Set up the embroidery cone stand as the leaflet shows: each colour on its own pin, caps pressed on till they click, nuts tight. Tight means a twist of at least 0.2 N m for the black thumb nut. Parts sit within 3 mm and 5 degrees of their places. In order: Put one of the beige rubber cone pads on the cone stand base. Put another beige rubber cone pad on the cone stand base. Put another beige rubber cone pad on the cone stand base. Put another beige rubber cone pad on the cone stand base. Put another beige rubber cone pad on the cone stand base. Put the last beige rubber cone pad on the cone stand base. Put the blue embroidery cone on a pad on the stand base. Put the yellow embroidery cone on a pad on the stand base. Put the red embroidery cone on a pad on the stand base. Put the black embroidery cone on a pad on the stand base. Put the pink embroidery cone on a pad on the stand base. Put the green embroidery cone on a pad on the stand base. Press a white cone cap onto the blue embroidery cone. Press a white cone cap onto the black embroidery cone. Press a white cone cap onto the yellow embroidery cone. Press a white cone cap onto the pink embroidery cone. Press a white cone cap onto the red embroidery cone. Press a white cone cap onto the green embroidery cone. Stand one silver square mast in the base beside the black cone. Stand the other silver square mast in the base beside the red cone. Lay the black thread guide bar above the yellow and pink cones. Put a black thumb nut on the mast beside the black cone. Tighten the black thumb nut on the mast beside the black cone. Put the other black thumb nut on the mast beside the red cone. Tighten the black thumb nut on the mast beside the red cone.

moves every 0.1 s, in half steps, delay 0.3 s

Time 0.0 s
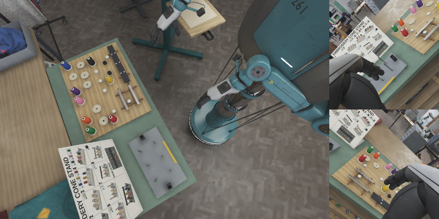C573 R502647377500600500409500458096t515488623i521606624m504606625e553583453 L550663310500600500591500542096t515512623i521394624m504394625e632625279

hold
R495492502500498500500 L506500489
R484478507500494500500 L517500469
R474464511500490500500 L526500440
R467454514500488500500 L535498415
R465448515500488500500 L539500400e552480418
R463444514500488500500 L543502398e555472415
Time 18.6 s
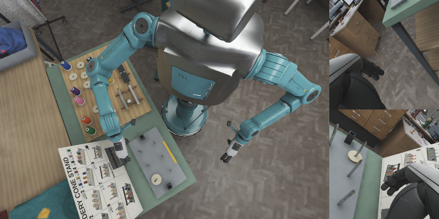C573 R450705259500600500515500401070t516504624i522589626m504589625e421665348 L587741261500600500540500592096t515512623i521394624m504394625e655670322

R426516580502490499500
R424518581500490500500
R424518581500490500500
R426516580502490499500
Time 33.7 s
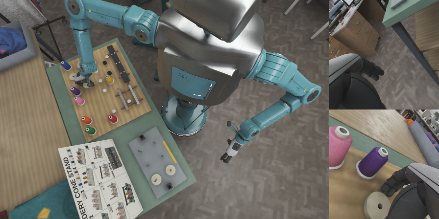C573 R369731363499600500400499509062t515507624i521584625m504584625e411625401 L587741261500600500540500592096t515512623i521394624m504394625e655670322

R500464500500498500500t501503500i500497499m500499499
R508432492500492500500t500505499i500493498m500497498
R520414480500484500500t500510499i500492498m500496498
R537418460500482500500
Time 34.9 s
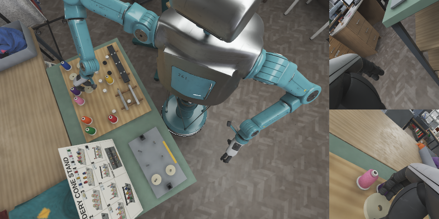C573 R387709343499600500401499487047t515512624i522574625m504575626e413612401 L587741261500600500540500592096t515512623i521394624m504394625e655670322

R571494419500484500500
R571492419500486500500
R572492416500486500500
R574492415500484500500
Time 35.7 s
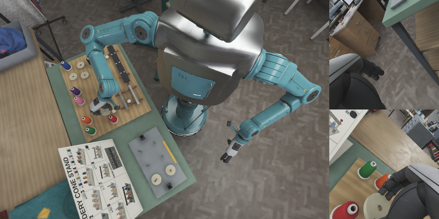C573 R415706310500600501406500466047t515512625i522574625m504575626e413658384 L587741261500600500540500592096t515512623i521394624m504394625e655670322

R572496420497484499500
R574494420497484499500
R573492418500484500500e543510409
R572492416500484500500e544502411
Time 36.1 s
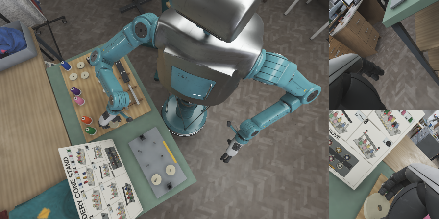C573 R432704290499600501411500454047t515512625i522574625m504575626e421671364 L587741261500600500540500592096t515512623i521394624m504394625e655670322

R572492416500486500500e548498416
R575492417499484498500
R575492417497484499500
R571494419497484499500
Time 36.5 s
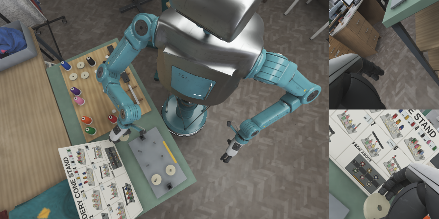C573 R447702272499600501417500444047t515512625i522574625m504575626e430674345 L587741261500600500540500592096t515512623i521394624m504394625e655670322

R569494418498484501500
R568498420500484500500
R565504428499486498500
R545518454497488499500e534490472
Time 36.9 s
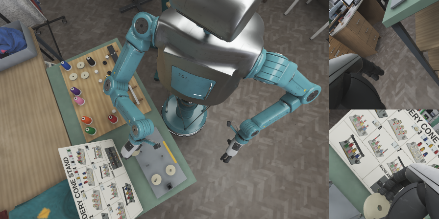C573 R463701255500600501424500435047t515512625i522574625m504575626e442673328 L587741261500600500540500592096t515512623i521394624m504394625e655670322

R523530479497490499500
R506524493
hold
hold
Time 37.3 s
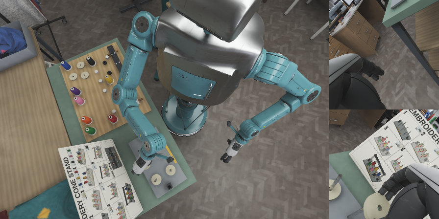C573 R476702240500600501431501428047t515512625i522574625m504575626e453669318 L587741261500600500540500592096t515512623i521394624m504394625e655670322

hold
hold
hold
R498500501
hold
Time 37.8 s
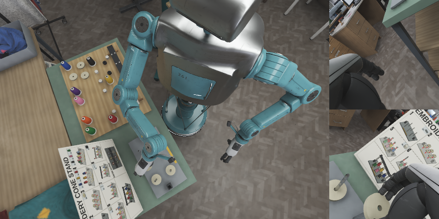C573 R477705239500600500433500426047t515512625i522574625m504575626e453670318 L587741261500600500540500592096t515512623i521394624m504394625e655670322

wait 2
R497512497
R494524496
R497530497
R499534498
R502550499
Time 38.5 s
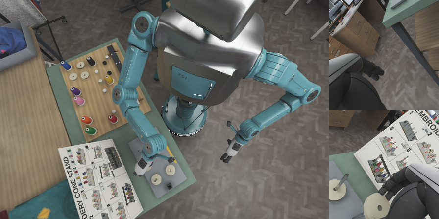C573 R476705239500600500432500426047t515512625i522574625m504575626e453670318 L587741261500600500540500592096t515512623i521394624m504394625e655670322

R500566500
R503574501
R503572501
R502558499
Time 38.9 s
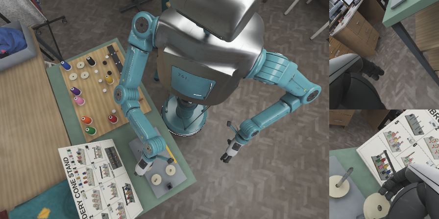C573 R476713239500600500432500426047t515512625i522574625m504575626e454673320 L587741261500600500540500592096t515512623i521394624m504394625e655670322

R499540498e505504502
R499518498
R498504501
hold
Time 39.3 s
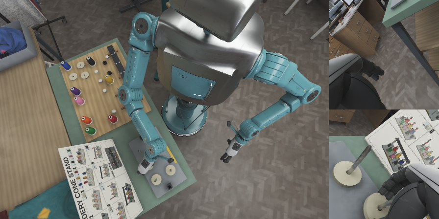C573 R476728239500600501432501426047t515512625i522574625m504575626e458677322 L587741261500600500540500592096t515512623i521394624m504394625e655670322

hold
R500502500500498500500t501509499i499494499m500497499
R500502500500496500500t500503500i500498500m500499500
R500502500500494500500t500499500i500501500m500501500
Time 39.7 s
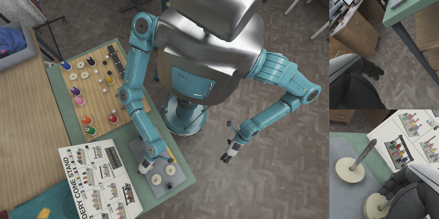C573 R476730239500600500433500426047t515512625i522574625m504575626e458677322 L587741261500600500540500592096t515512623i521394624m504394625e655670322

R500498500500494500500t500499500i500502500m500502500
R500482500t500499500i500502500m500503500
R499464498t500498500i500503500m500503500
R499448498t500495500i500507500m500507500
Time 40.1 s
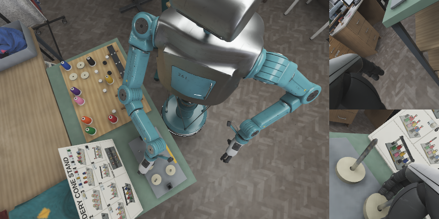C573 R476730239500600500434500425049t515511625i522575626m504575625e457677322 L587741262500600500540500592096t515512623i521394624m504394625e655670322

R499442503t500492500i500512500m500511500
R493440510t500495500
R481444521t500498500i499506500
R463464549
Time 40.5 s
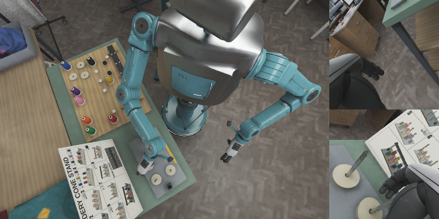C573 R476722239500600500436500424059t515507625i522581626m504581626e455676322 L587741261500600500540500592096t515512623i521394624m504394625e655670322

R444484572t500501500e429506557
R434498583503498501500
R430504585503496501500
R430504585502494499500
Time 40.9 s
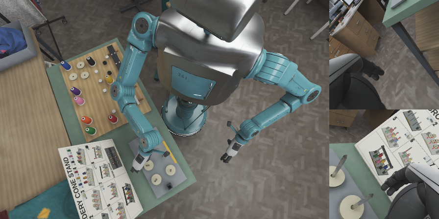C573 R470713246500600500436500424070t515504625i521589626m504589626e448675325 L587741261500600500540500592096t515512623i521394624m504394625e655670322

R430500585502494499500
R427498589500494500500e430476598
R426498591500492500500
R426498591502494499500
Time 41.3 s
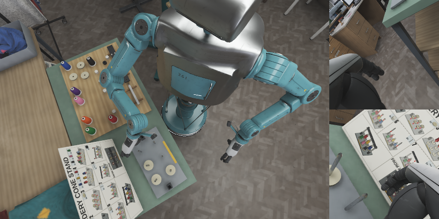C573 R458713262500600500438500422069t515505625i521589626m504589626e433676342 L587741261500600500540500592096t515512623i521394624m504394625e655670322

R427498589502494499500
R428500584502494499500
R428500584500494500500
R428500586500494500500
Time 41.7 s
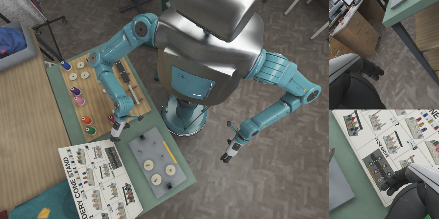C573 R440712283500600500442500419069t515505625i521589626m504589626e419669364 L587741261500600500540500592096t515512623i521394624m504394625e655670322

R430500590500494500500
R431498591502494499500
R429496592502494499500
R430496590500492500500
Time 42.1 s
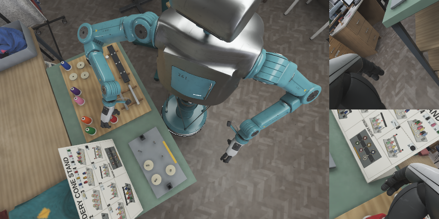C573 R425712301500600500446500416069t515505625i521589626m504589626e412652387 L587741261500600500540500592096t515512623i521394624m504394625e655670322

R429498588500492500500
R430500585500494500500e522414530
R430500585500494500500
R428498586500494500500
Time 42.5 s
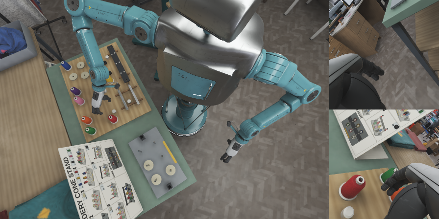C573 R411711321499600500451500413069t515505625i521589626m504589626e411625400 L587741261500600500540500592096t515512623i521394624m504394625e655670322

R426500589502494499500
R427500589502494499500
R431500587500494500500
R430500585500492500500
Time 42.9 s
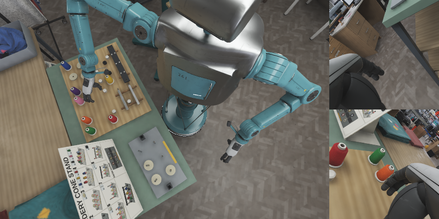C573 R398711337499600500454500411069t515505625i521589626m504589626e416610406 L587741261500600500540500592096t515512623i521394624m504394625e655670322

R431500587500492500500
R432500589500494500500
R432500589500494500500
R431502587500494500500
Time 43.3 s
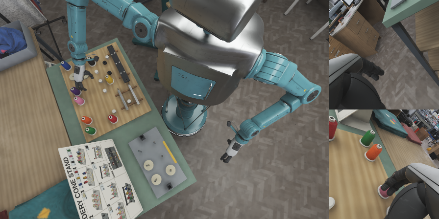C573 R381711358500600500459500409069t515505625i521589626m504589626e420608412 L587741262500600500540500592096t515512623i521394624m504394625e655670322

R437506580502494499500
R457520552503494501500
R480532524501496502500
R493524505
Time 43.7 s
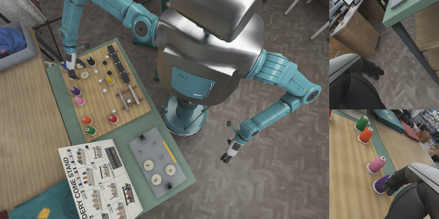C573 R366711376500600500464500407069t515505625i521589626m504589626e420612414 L587741261500600500540500592096t515512623i521394624m504394625e655670322

R498508501
hold
hold
hold
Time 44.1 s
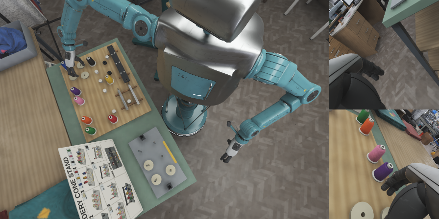C573 R362716381500600500466500406069t515505625i521589626m504589626e417618412 L587741261500600500540500592096t515512623i521394624m504394625e655670322

hold
R501500502
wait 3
R502518499
R501536497
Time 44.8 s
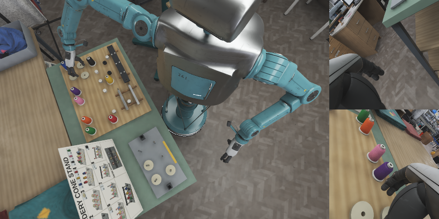C573 R362716382499600500466500406069t515505625i521589626m504589626e417618412 L587741261500600500540500592096t515512623i521394624m504394625e655670322

R499554498
R498562501
R498554501
R498538501
